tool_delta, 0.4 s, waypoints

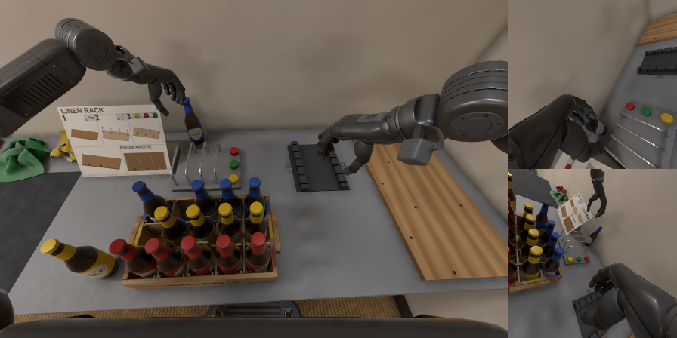R 178 330 277, -3 100 3, -70 -4 71, 43, tips 15 18 125, 21 76 125, 3 76 125, -13 76 121, -27 79 109. L -231 337 490, 3 100 4, -51 5 -86, 42, tips 15 -19 124, 21 -75 125, 4 -75 125, -13 -76 122, -28 -77 109. Base. Head 0 52. Camera 1431, 0 79 61, 100 0 0

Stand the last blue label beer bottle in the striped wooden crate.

R499500500500500500499t500501500i500500500m500500500r500500500l500499500 L407376533500496448501t500500500i500499500m500499500r500499500l500498500 B500500500 E499500
